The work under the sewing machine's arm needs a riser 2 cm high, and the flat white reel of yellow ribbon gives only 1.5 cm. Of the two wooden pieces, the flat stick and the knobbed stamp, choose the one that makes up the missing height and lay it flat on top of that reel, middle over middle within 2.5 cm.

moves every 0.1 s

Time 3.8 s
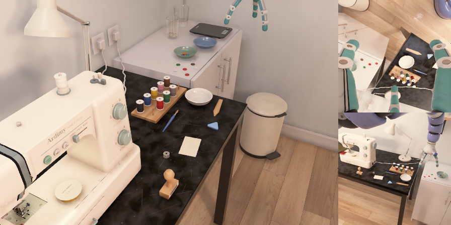C536 R571600536500600500453500412142t500418647i571541647m429541647e611490498

R501499498t500501500i499500500m501500500
R499503497501500500500t500512500i490494500m510494500
R497511495502499499500
R494521490505498497500t500511499i491495499m509495499
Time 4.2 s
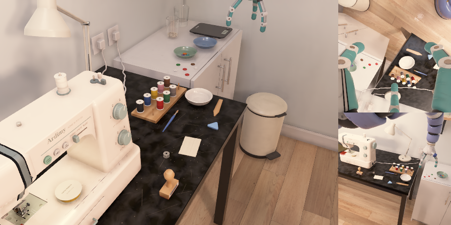C536 R570602535501600501453501412126t500429647i561535647m439535647e610490498

R490530485508498496500t500507499i491495499m509495499
R487538479512497494500t500506500i490495500m510495500
R483542473516496493500t500505500i490494500m510494500
R479541468518495491500t500506500i489494500m511494500e439521449
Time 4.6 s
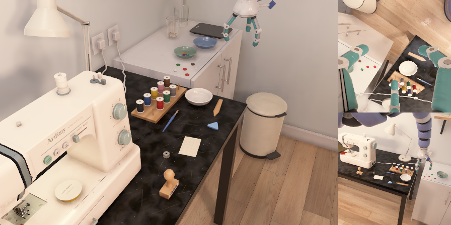C536 R566613530506599511456512411107t500436647i552530647m448530647e598496490

R478537464520494491500t500507500i490494500m510494500e440526443
R475533462521494491500t500508500i490494500m510494500e444530441
R475532460521494491500t500508500i490494500m510494500
R472530460520494492500t500509500i490494500m510494500
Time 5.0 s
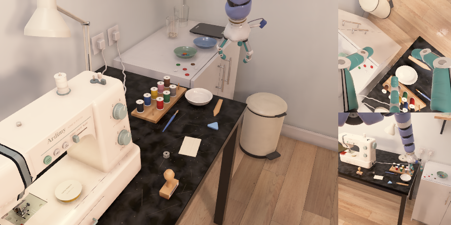C536 R559625520514593533464535414083t500445646i540523647m460523647e580505472

R473529461519495493500t500509500i490494500m510494500e461540450
R475529463517496494500t500510500i490494500m510494500e468543457
R475528466514497496500t500512500i489494500m510494500e476542465
R478527468511498497500t500512500i490494500m510494500e481543472
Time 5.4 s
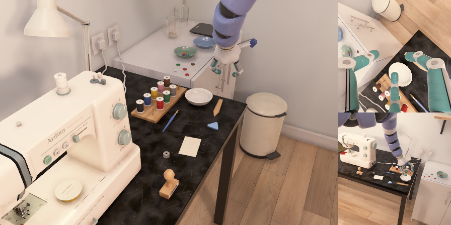C536 R551635508519584550472554420056t500457647i528516647m472516647e569518456

R482522474t500512500i495497500m505497500e488535481
R486518479504499499500t500512500i496498500m504498500
R492510488t500501500i498499499m502499499
Rt500508497i487492495m513492495
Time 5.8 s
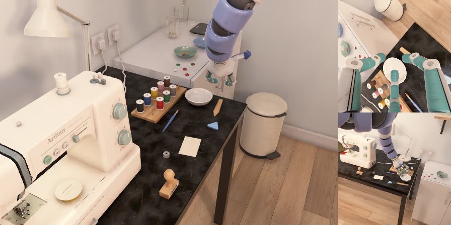C536 R546642501519581556474559424038t500469647i522512646m478513646e566527451

Rt500505500i499500500m501500500
Rt500510497i491495496m509495496
Rt500515494i485491491m515491491
Rt500499501i505503502m495503502
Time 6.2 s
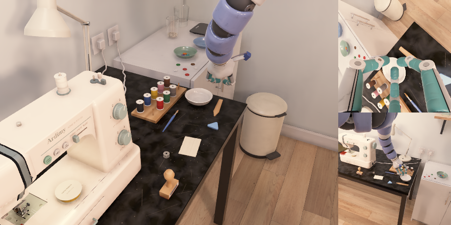C536 R546642501519581556474559424008t500483642i508505640m491505640e566528451

hold
hold
R501498497
hold
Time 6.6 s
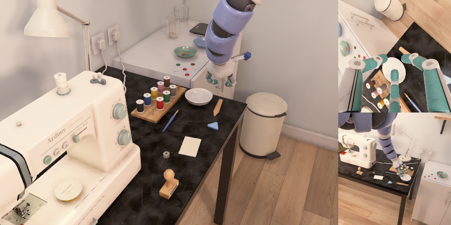C536 R546642500519581556474559424034t500475646i521512647m479512647e566528451

hold
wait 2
R500501499
R500507499e500509501
R500516499e500518501
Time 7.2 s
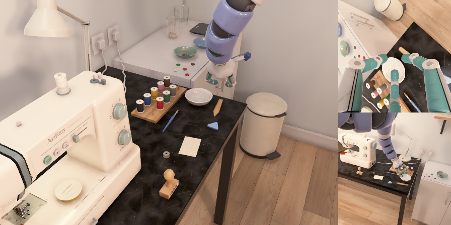C536 R546642500519581556474559424034t500475646i521513647m478513647e566528451

R500526498e500527501
R500529499e500531502
R500528499e500530502
R501525499e501526501
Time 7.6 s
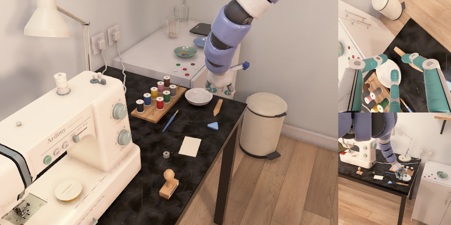C536 R546652500519581556474559424034t500475646i521513647m478513647e566538451

R501523499e501525501
R501521499e501523501
R500520499e500522501
R500518499e499520500
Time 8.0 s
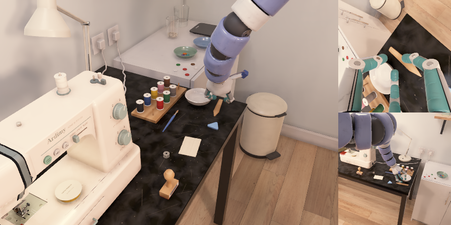C536 R546659500519581556474559424034t500475646i521513647m478513647e566545451

R500513499e499515499
hold
hold
hold
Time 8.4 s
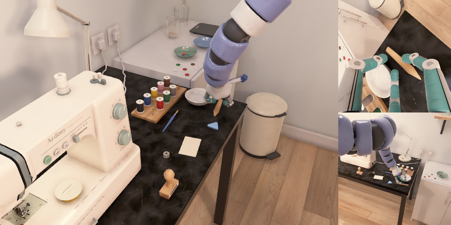C536 R546663500519581556474559424034t500475646i521513647m478513647e566548450

hold
hold
R500502499
R499504499
R499506499
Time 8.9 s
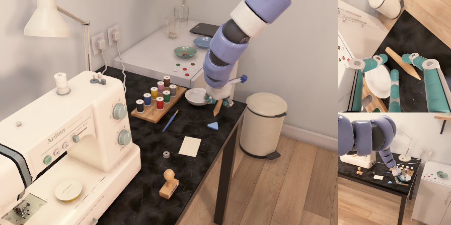C536 R546664500519581556474559424034t500475646i521513647m478513647e566549451

R499506499
R499506499
R499506500
R499506499
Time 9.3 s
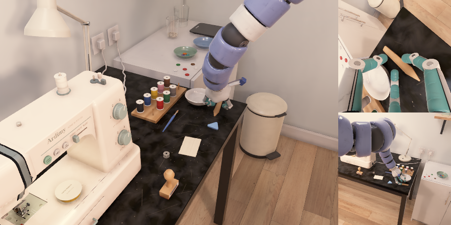C536 R545666500519581556474559424034t500475646i521513647m478513647e566552451

R500505499
R500505499
R500505499
R500506499
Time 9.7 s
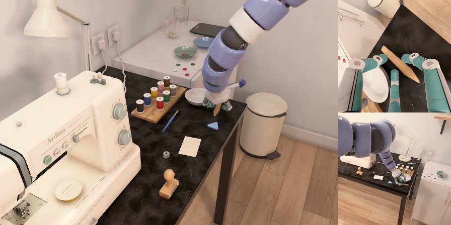C536 R545668500519581556474559424034t500475646i521513647m478513647e566554451

R500506499
R501506499
R501505499
R501498499
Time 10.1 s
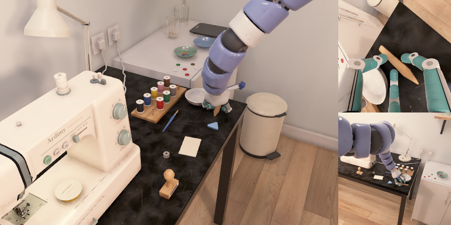C536 R545670500519581556474559424033t500475646i521511646m478511646e566556452

hold
Ri501503501
Rm500502500
hold
Ri501502500
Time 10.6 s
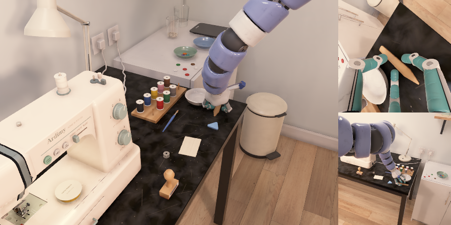C536 R545669500519581556474559424034t500475646i521513646m478513646e566556452

R500499499t500501500i499499500m501500500
R500500499t500504499i494497498m505497498
R500501498
R500501498t500504499i495497498m505497498
R500500497
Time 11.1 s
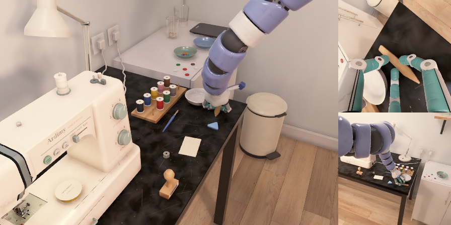C536 R545670500519581556474559424024t500479646i516510645m483510645e566556451

R500500498t500503501i499499502m500499502
R500500498m500500502
R500500498t500503501i499499502m501500502
R499500497t500504500i501501500m498502501
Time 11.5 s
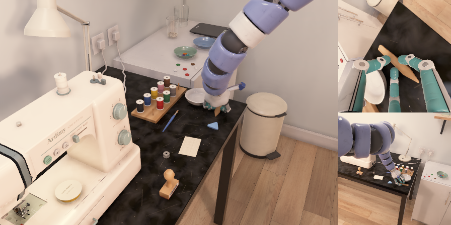C536 R545670499519581556474559424020t500482647i515508647m483508646e566557451

Rt500505500i502502500
Rt500505500
R500499498t500501499i496499499m504499499
Rt500501498i493497498m506498498
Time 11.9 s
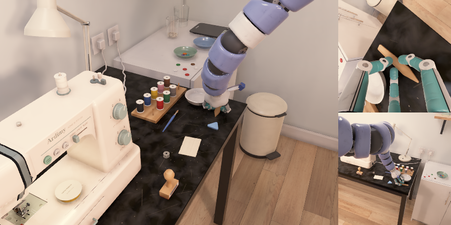C536 R545670499519581556474559424016t500487646i515508646m484508646e566557451

Rt500501498i493497498
hold
Rt500501500m505499499
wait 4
R500496499
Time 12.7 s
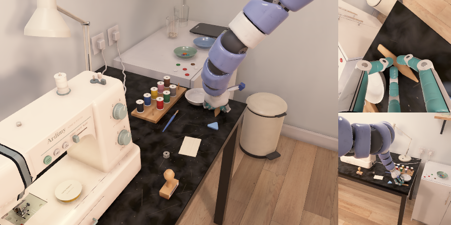C536 R545670499519581556474559424012t500488645i514505645m486506646e566557451

R500493499
R500487499
R501482499
R501478499
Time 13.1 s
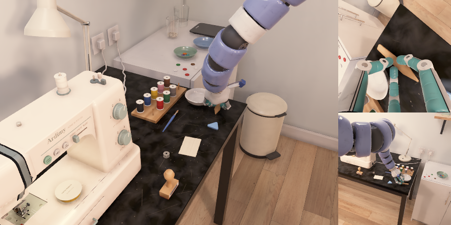C536 R544667499519581556474559424012t500488645i514505645m485506646e565553450

R501478498
R501483499
hold
hold
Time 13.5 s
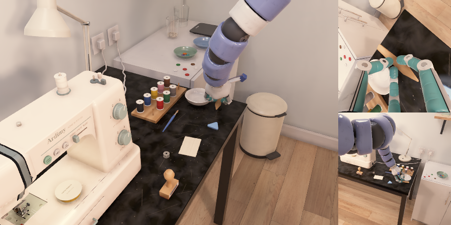C536 R545661499519581556474559424012t500488645i514505645m485506646e564547449

hold
R500499499
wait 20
R496495491498499499500
R491492483497497497500
